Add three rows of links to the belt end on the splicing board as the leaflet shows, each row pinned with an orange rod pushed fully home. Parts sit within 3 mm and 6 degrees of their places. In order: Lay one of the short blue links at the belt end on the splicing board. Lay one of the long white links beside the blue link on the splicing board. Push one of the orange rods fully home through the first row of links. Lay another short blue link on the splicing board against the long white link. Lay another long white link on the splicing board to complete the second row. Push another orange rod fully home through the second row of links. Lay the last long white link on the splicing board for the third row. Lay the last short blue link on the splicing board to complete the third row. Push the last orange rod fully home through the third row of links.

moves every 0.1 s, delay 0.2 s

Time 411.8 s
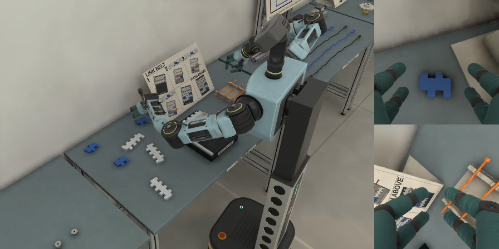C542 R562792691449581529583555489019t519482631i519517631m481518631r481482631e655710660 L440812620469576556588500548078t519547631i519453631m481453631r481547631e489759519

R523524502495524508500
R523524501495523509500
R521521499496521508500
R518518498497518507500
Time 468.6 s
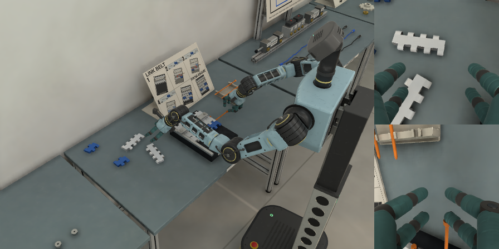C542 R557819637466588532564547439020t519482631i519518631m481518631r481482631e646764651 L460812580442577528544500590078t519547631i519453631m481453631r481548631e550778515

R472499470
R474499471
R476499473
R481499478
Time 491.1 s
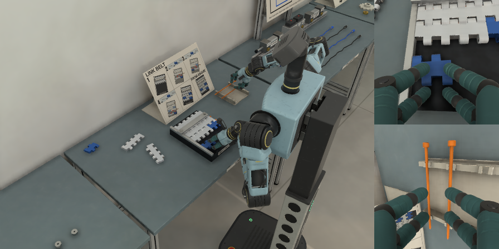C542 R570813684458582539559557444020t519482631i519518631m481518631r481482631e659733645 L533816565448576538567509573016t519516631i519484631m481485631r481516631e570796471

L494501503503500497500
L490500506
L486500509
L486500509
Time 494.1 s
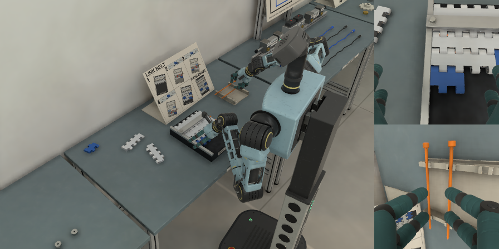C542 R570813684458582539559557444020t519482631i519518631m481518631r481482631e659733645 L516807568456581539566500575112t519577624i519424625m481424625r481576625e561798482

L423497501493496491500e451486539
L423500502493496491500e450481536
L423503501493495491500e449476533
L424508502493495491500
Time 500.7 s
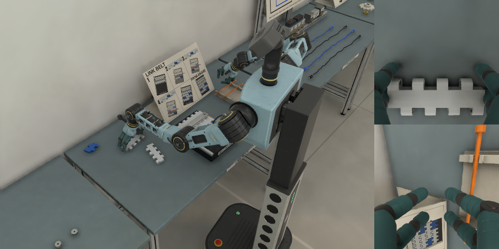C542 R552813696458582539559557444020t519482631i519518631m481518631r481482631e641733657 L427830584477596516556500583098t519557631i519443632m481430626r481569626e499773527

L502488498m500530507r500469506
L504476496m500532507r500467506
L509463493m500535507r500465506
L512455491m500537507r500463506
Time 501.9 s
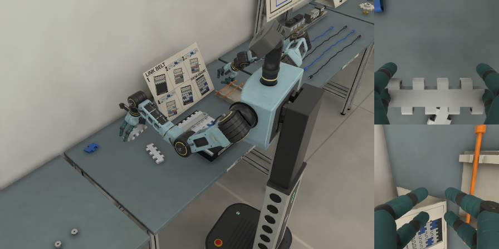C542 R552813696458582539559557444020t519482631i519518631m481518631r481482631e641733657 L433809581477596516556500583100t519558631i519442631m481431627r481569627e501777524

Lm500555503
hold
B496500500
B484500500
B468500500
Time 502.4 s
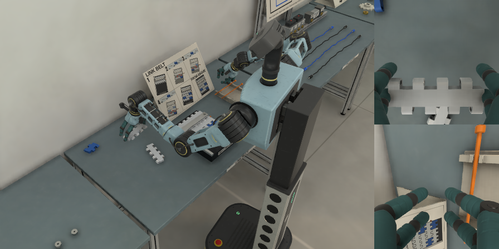C542 R552813696458582539559557444020t519482631i519518631m481518631r481482631e641733657 L433809581477596516556500583100t519558631i519442631m481431628r481569628e501777524

B454500500
B447500500
B449500500
B458500500
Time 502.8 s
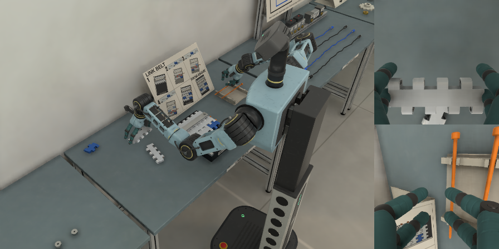C542 R561813690458582539560557444020t519482631i519518631m481518631r481482631e651732650 L442809575477596516556500583099t519558631i519442631m481431628r481569628e511778517

B473500501
hold
hold
hold
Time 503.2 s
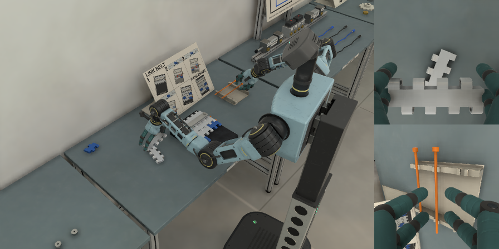C542 R578812679458582540559558444020t519482631i519518631m481518631r481482631e665733641 L459808564477596516556500583100t519558631i519442631m481431628r481569628e526777508

hold
hold
hold
hold
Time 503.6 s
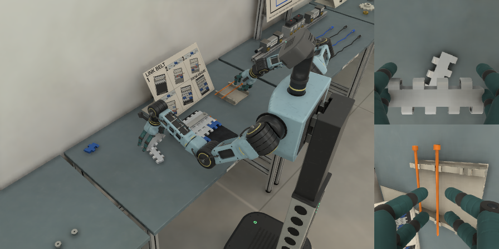C542 R575814680458582539560557444020t519482631i519518631m481518631r481482631e665733641 L456809565477596516556500583099t519558631i519442631m481431628r481569628e526777508

hold
hold
hold
hold
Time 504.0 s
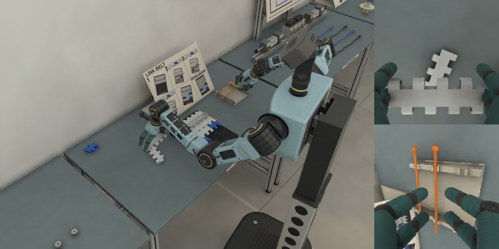C542 R576813680458582539560557444020t519482631i519518631m481518631r481482631e665733641 L457808564477596516556500583100t519558631i519442631m481431628r481569628e526777507

hold
L509498500
L518498502500501500500
L535496506500502500500
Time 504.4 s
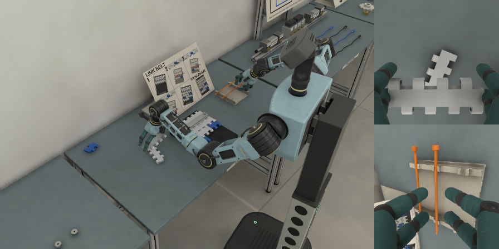C542 R576813680458582539560557444020t519482631i519518631m481518631r481482631e666733641 L457808564477596516556500583100t519558631i519442631m481431628r481569628e526777507

L549495508500503500500
L560494510500503500500
L566495510500503499500
L569496512500504499500
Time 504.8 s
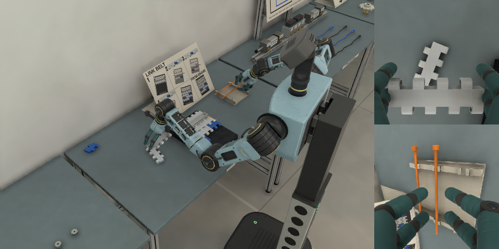C542 R576813680458582539560557444020t519482631i519518631m481518631r481482631e666733641 L466808566477596516558500582100t519558631i519442631m481431628r481569628e531781507

L570497512500504499500
L571498512500504499500
L571499512500504499500e532513499
L571500511499504499500
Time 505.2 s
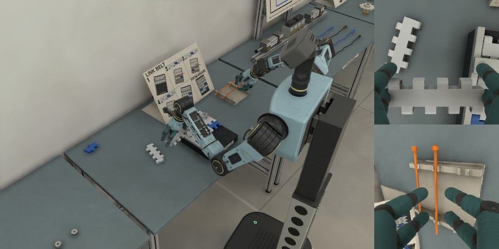C542 R576813680458582539560557444020t519482631i519518631m481518631r481482631e665733641 L487806570477596517561500580100t519558631i519442631m481431628r481569628e542788506

L570500512500504499500e524508496
L570502512500504499500e520507495
L570504512500504499500e518506495
L570506511e515505496
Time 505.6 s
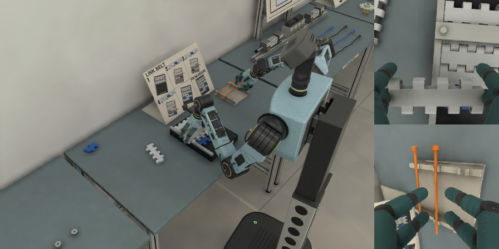C542 R576813680458582539560557444020t519482631i519518631m481518631r481482631e665733641 L509806574478596518564500577100t519558631i519442631m481431628r481569628e552792505

L567507511500503499500e514503498
L560508509500503499500e510502499
L551508508500503499500e508501500
L539507505500503499500e504500501
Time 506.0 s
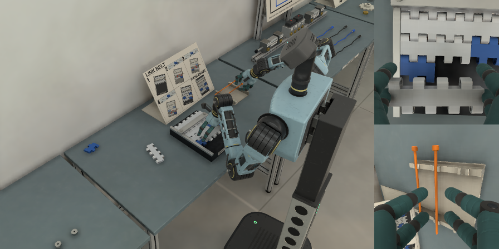C542 R576813680458582539560557444020t519482631i519518631m481518631r481482631e665733641 L530808579478596519566500575100t519558631i519442631m481431628r481569628e557794504

L529506504e502500501
L518504501e500500501
hold
hold
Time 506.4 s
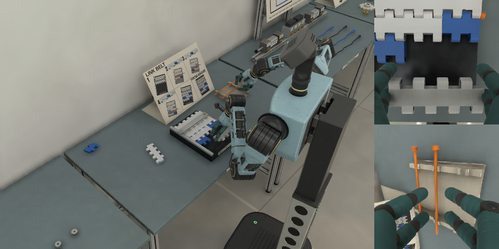C542 R576813680458582539560557444020t519482631i519518631m481518631r481482631e665733641 L544810581479596519569500573100t519558631i519442631m481432628r481569628e559794503

L501499499
hold
hold
L500505499
L500511498
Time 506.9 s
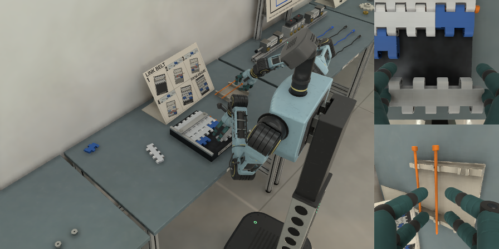C542 R576813680458582539560557444020t519482631i519518631m481518631r481482631e665733641 L546811582480596519569500572100t519558631i519442631m481432628r481569628e559794503

L500517498
L500520498
L500519498
L500516498
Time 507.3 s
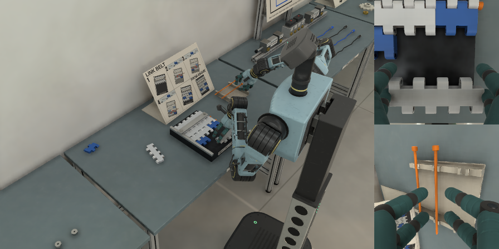C542 R576813680458582539560557444020t519482631i519518631m481518631r481482631e665733641 L546814581480596519569500572100t519558631i519442631m481432628r481569628e559794502

L500510498
hold
hold
hold
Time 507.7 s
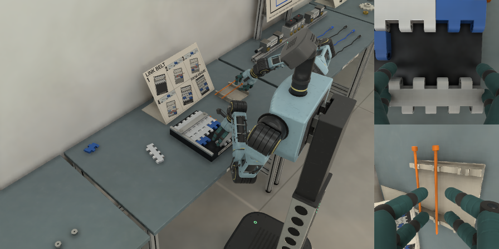C542 R576813680458582539560557444020t519482631i519518631m481518631r481482631e665733641 L546819581480596519569500572100t519558631i519442631m481432628r481569628e560795500

hold
Lt500513497i500488497m500543508r500457508
Lt500525490i500476490m500527507r500473507
Lt500523490i500476490m500523507r500477507
Lm500520506r500479506
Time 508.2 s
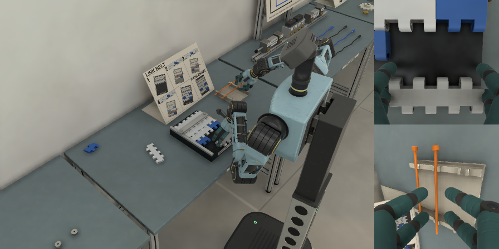C542 R576813680458582539560557444020t519482631i519518631m481518631r481482631e665733641 L546819581480596519569500572103t519560631i519440631m481431628r481569628e560795500

Lm500517505r500482505
Lm500514505r500485505
Li500499499m500511504r500488504
Lm500508503r500490503
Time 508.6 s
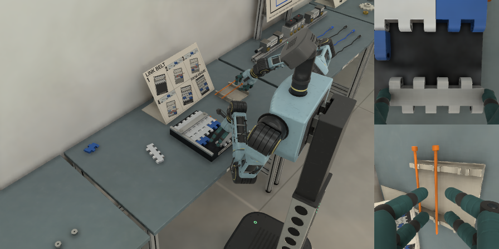C542 R576813680458582539560557444020t519482631i519518631m481518631r481482631e665733641 L546819581480596519569500572112t519583621i519417621m481431628r481570628e560795500

Lm500506502r500493502
Lm500503501r500496501
Lm500501499r500499500
Lm500499499r500501499
Lm500497498r500504498
Lm500495497r500506497
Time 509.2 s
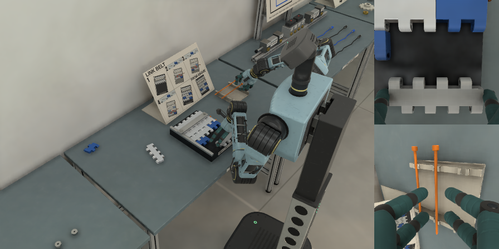C542 R576813680458582539560557444020t519482631i519518631m481518631r481482631e665733641 L546819581480596519569500572112t519583621i519417621m481429627r481571627e560795500

L503499497m500492496r500509496
L507498493m500491495r500509495
L512497489501500501500r500507496
L514496487503500503500m500495497
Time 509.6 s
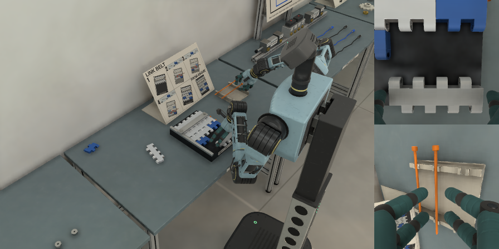C542 R576813680458582539560557444020t519482631i519518631m481518631r481482631e665733641 L547819581480596519569500572112t519583621i519417621m481423624r481577624e560795500

L516495487505499506500
L516495488508499508500
L515496490509499510500e501503478
L514496491510499510500e500503479
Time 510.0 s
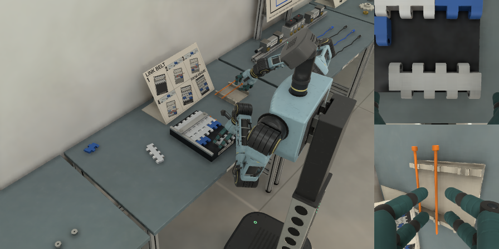C542 R576813680458582539560557444020t519482631i519518631m481518631r481482631e665733641 L551818578476594523569500573112t519583621i519417621m481417621r481582621e562796496

L512497492509500509500e499502482
L510497494507500507500
hold
L503499497
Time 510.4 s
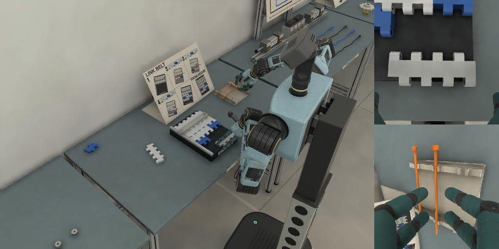C542 R576813680458582539560557444020t519482631i519518631m481518631r481482631e665733641 L555817575466589532568500573112t519583621i519417621m481417620r481582621e562798489

L502500498501500501500
hold
hold
hold
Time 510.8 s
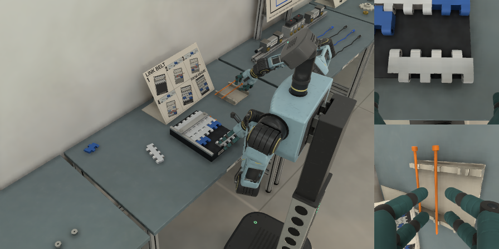C542 R576813680458582539560557444020t519482631i519518631m481518631r481482631e665733641 L556816575464587534568500573112t519583621i519417621m481417620r481582621e562798487

Lt500494504i500505503m500506504r500495504
Lt500488508i500511507m500512508r500489508
Lt500489507r500489507
Lt500487507i500513508m500513508r500486507
Lt500487504i500513506m500513505r500484505
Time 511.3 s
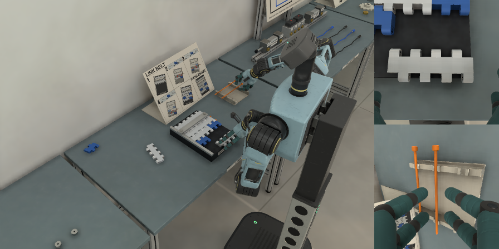C542 R576813680458582539560557444020t519482631i519518631m481518631r481482631e665733641 L556816575463587534568500573112t519578624i519420623m481421623r481579624e562798487

Lt500488503i500513504m500513503r500487503
Lt500488501i500512502m500512501r500490501
Lt500488500i500513500m500512500r500488500
Lt500489500i500511500m500512500r500488500
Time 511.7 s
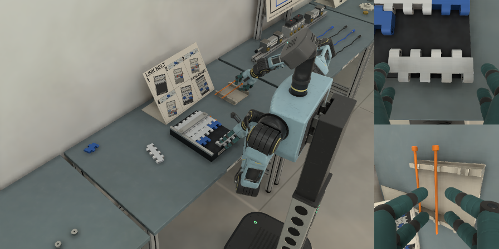C542 R576813680458582539560557444020t519482631i519518631m481518631r481482631e665733641 L556816575463587534568500573111t519562631i519435631m481436631r481562631e562798487

Lt500496500i500510500m500505500r500495500
Lt500497500i500504500m500505500r500495500
Lt500501500i500501500m500501500r500499500
Lt500493500i500509501m500511501r500489501
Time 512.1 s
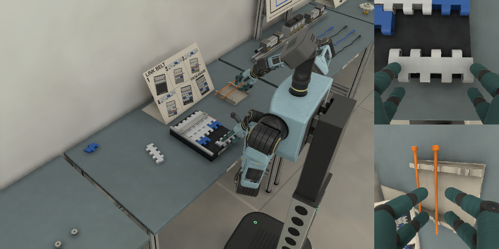C542 R576813680458582539560557444020t519482631i519518631m481518631r481482631e665733641 L556816575464587534568500573085t519549631i519448631m481449631r481551631e562798487

Lt500498500i500502500m500502500r500498500
Lt500492500i500513500m500513500r500487500
Lt500502499i500498499m500498499r500503499
hold
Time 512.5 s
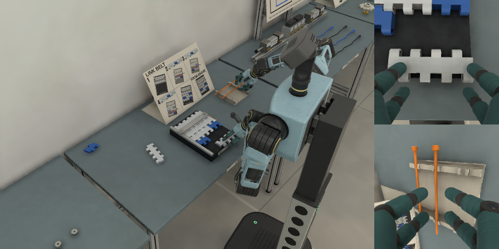C542 R576813680458582539560557444020t519482631i519518631m481518631r481482631e665733641 L556816575464587534568500573076t519546631i519454632m481455632r481545632e562798487

L500500498t500504500
L499501498500501500500
Li500499500
L498501499500502500500
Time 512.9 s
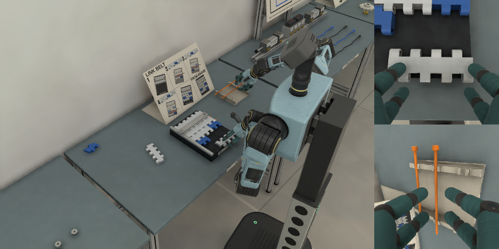C542 R576813680458582539560557444020t519482631i519518631m481518631r481482631e665733641 L556817575464587534568500573078t519548631i519453631m481454631r481547631e562798487

L497501501
L494501503
L491500507
L488500511
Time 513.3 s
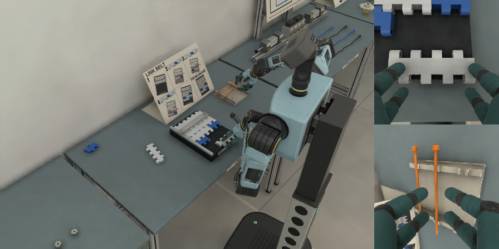C542 R576813680458582539560557444020t519482631i519518631m481518631r481482631e665733641 L555817575464587535569500572079t519548631i519452631m481453631r481548631e562798486

L486499513
L485499513
L488499511501499500500
L490499509501498500500
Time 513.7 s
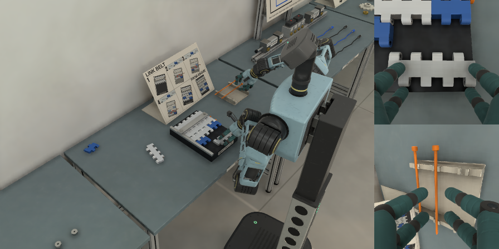C542 R576813680458582539560557444020t519482631i519518631m481518631r481482631e665733641 L551817579464587534570500572079t519548631i519452631m481453631r481548631e561797489

L492500508
L492499507e495497509
L494500505
hold
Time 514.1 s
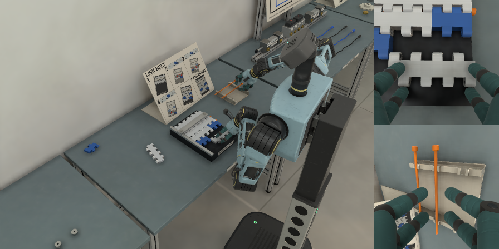C542 R576813680458582539560557444020t519482631i519518631m481518631r481482631e665733641 L548817582464587534568500573079t519548631i519452631m481453631r481548631e560797492

hold
hold
hold
L500499500500498500500
L499499501500497500500
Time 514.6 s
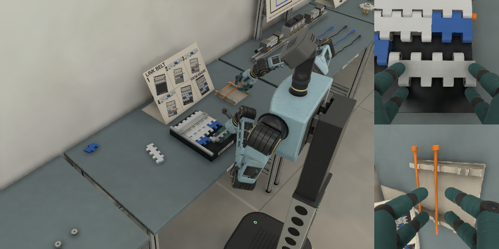C542 R576813680458582539560557444020t519482631i519518631m481518631r481482631e665733641 L547817583464587534568500573079t519548631i519452631m481453631r481548631e559796493

L498499503500496500500
L497500503500496500500
L495499505
L493499506
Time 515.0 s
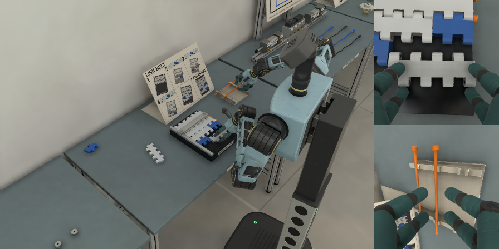C542 R576813680458582539560557444020t519482631i519518631m481518631r481482631e665733641 L546817584463587533566500575079t519548631i519452631m481453631r481548631e559796494

L492499506
L492499504500502501500
L494499503500503501500
L495500501500503500500
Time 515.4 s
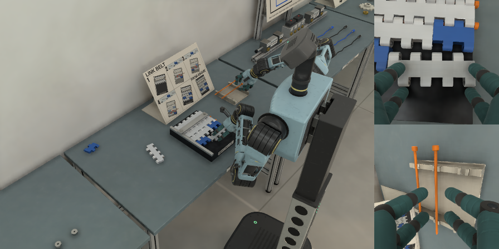C542 R576813680458582539560557444020t519482631i519518631m481518631r481482631e665733641 L544817586462587532565500576079t519548631i519452631m481453631r481548631e559796496

L497500500
hold
hold
hold
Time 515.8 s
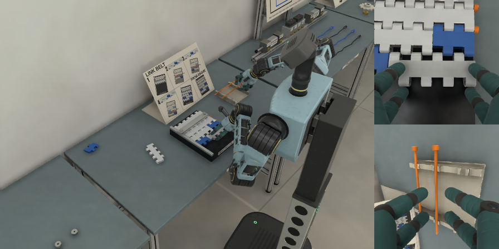C542 R576813680458582539560557444020t519482631i519518631m481518631r481482631e665733641 L543817587463587533567500574079t519548631i519452631m481453631r481548631e558796497

L498500500501501500500
L497500502
L495499503
L495499503500501500500
hold
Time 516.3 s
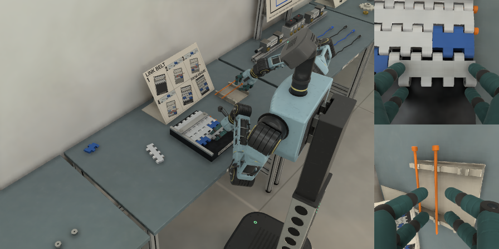C542 R576813680458582539560557444020t519482631i519518631m481518631r481482631e665733641 L542817588463587534567500574079t519548631i519452631m481453631r481548631e558796497

hold
hold
R495507502 L503497496
R490516505 L507493492
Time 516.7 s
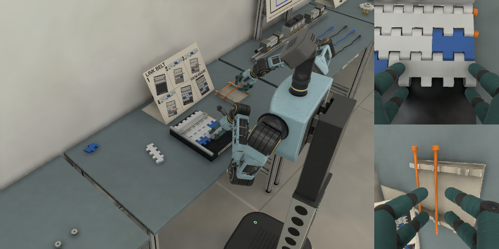C542 R576813680458582539560557444020t519482631i519518631m481518631r481482631e665733641 L541817588464587534568500573079t519548631i519452631m481453631r481548631e557795498

R485525509 L509486490
R483528511 L509479491e499500502
R485526511 L507477492
R489521509 L505480494
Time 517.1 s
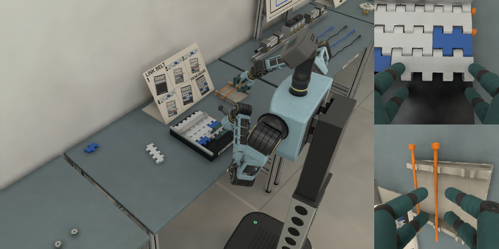C542 R573818682458582539560557444020t519482631i519518631m481518631r481482631e663737642 L543815587464587534568500573079t519548631i519452631m481453631r481548631e558796497

R494513505 L503487496
hold
R499501499
hold
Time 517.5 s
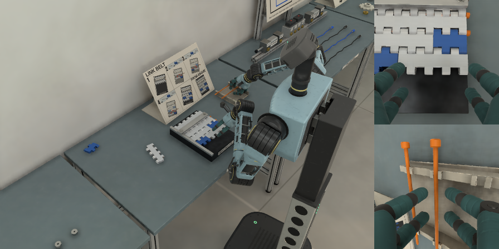C542 R570825685458582539560557444020t519482631i519518631m481518631r481482631e657743643 L544809585464587534568500573079t519548631i519452631m481453631r481548631e557795498

R500499499
L500499499
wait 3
R500498499
hold
hold
